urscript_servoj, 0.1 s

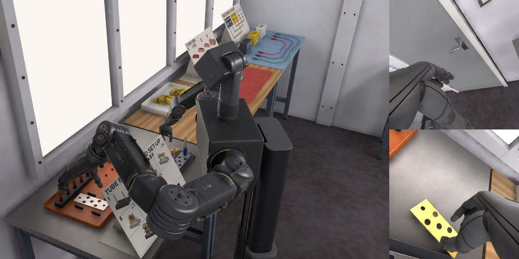R joints 84 120 -124 107 63 -33 49, 199 -576 951, -15 24 -96, 67 -69 -28, 17, tips 13 19 105, 13 61 106, 5 36 62, -9 34 55, -18 33 50. L joints 118 52 -96 119 79 -81 68, 493 165 1297, 0 0 -100, -100 0 0, 81, tips 13 10 103, 18 -89 104, 3 -90 105, -11 -90 102, -24 -88 86. Torso joints 876. Base. Camera 319 1102 2071, -13 -84 -53, -99 12 4
servoj([1.4596, 2.0941, -2.1703, 1.8607, 1.0964, -0.5789, 0.8613]) # right
rq_move(201) # right
set_thumb([0.013, 0.019, 0.105]) # right
set_index([0.013, 0.061, 0.106]) # right
set_middle([0.005, 0.036, 0.062]) # right
set_ring([-0.009, 0.034, 0.055]) # right
set_little([-0.018, 0.033, 0.050]) # right
servoj([2.0604, 0.9078, -1.6751, 2.0741, 1.3760, -1.4195, 1.1862]) # left
rq_move(0) # left
set_thumb([0.013, 0.010, 0.103]) # left
set_index([0.018, -0.089, 0.104]) # left
set_middle([0.003, -0.090, 0.105]) # left
set_ring([-0.011, -0.090, 0.102]) # left
set_little([-0.024, -0.088, 0.086]) # left
set_torso([0.876])
set_base([0.000, 0.000, 0.0000])

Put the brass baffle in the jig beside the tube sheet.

servoj([1.5631, 1.9841, -2.3523, 1.7610, 0.9542, -0.5823, 1.1329]) # right
rq_move(194) # right
set_thumb([0.013, 0.018, 0.105]) # right
set_index([0.013, 0.059, 0.105]) # right
servoj([2.0608, 0.9080, -1.6750, 2.0750, 1.3763, -1.4202, 1.1868]) # left
set_base([0.000, 0.000, 0.0002])
